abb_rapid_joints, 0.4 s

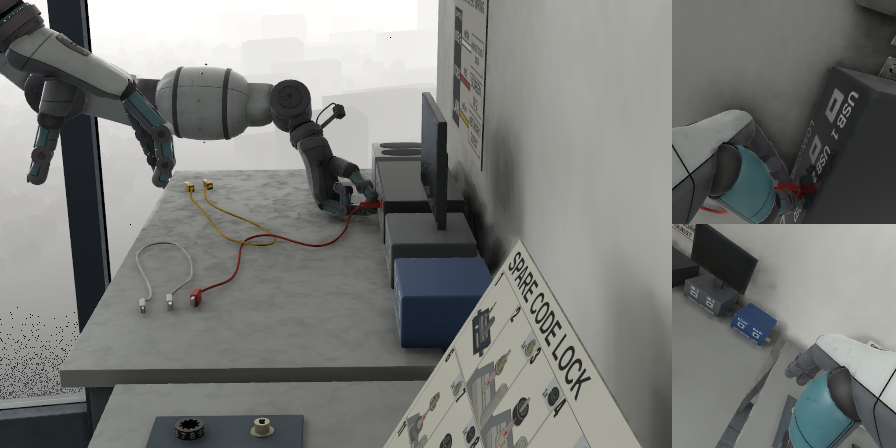R joints 19 80 -16 121 57 -61 39, 562 -449 272, 0 0 -100, 100 0 0, 119, tips 21 -14 152, 30 130 154, 6 130 155. L joints 47 15 -17 51 60 -61 130, 911 174 43, 68 -72 -16, 20 -3 98, 0, tips 22 -47 152, 26 -72 155, 9 -56 78. Torso joints 567. Base. Camera 808 -1551 556, 2 95 -31, 100 -3 -1
T_ROB_R: MoveAbsJ [18.7,79.9,-16.4,120.5,56.9,-60.5,38.6], vmax, fine, tool0;
T_ROB_R: g_MoveTo 119.0;
T_ROB_R: Set_thumb [21.3,-13.5,151.9];
T_ROB_R: Set_index [29.9,129.6,153.6];
T_ROB_R: Set_middle [5.8,130.3,154.5];
T_ROB_L: MoveAbsJ [47.4,15.1,-17.4,50.5,60.0,-61.5,130.0], vmax, fine, tool0;
T_ROB_L: g_MoveTo 0.0;
T_ROB_L: Set_thumb [21.6,-47.5,152.4];
T_ROB_L: Set_index [25.8,-71.7,155.1];
T_ROB_L: Set_middle [8.6,-56.1,78.2];
Set_torso [566.6];
Set_base [0.0,0.0,0.0];

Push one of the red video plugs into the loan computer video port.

T_ROB_R: MoveAbsJ [18.9,79.3,-16.7,120.1,56.9,-60.8,38.2], vmax, fine, tool0;
T_ROB_R: Set_thumb [21.3,-13.4,152.0];
T_ROB_R: Set_index [30.0,129.5,153.6];
T_ROB_R: Set_middle [5.7,130.2,154.5];
T_ROB_L: MoveAbsJ [48.7,14.4,-17.5,48.0,60.0,-60.7,129.0], vmax, fine, tool0;
T_ROB_L: Set_thumb [24.7,-72.5,142.4];
T_ROB_L: Set_index [29.1,-43.8,142.8];
T_ROB_L: Set_middle [8.6,-55.7,78.4];
